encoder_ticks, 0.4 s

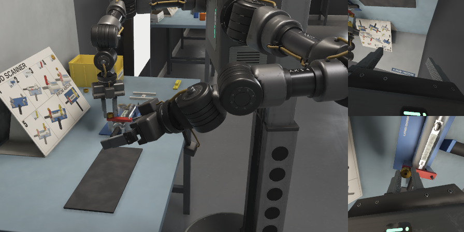R joints 90 -3 -110 83 -70 2 70, 500 6 78, 1 0 -100, -96 -28 -1, 25. L joints 101 116 -105 119 -30 20 71, 395 530 271, 77 -44 -46, 50 87 0, 110. Torso joints 816. Base. Camera 312 1264 647, -3 -91 -42, -100 4 -1
3073,2010,795,2987,1252,2074,2846,25,3198,3367,858,3397,1703,2279,2858,110,816,0,0,2048

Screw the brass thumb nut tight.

3066,2008,798,2980,1247,2070,3426,0,3211,3369,845,3395,1700,2279,2852,110,820,0,0,2048
